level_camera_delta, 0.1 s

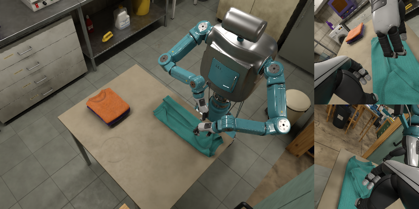R 300 1269 823, 1 100 6, 31 5 -95, 34, tips 15 22 124, 21 71 125, 4 72 125. L 295 1263 685, 5 100 2, 96 -4 -28, 33, tips 15 -23 125, 21 -71 125, 4 -71 125. Base. Camera 1381, 2 82 57, 100 -2 0

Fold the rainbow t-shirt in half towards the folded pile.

R521504484498487500499t500500500i500500500m500500500 L486504491500513502501t500500500i500500500m500500500 B500500500
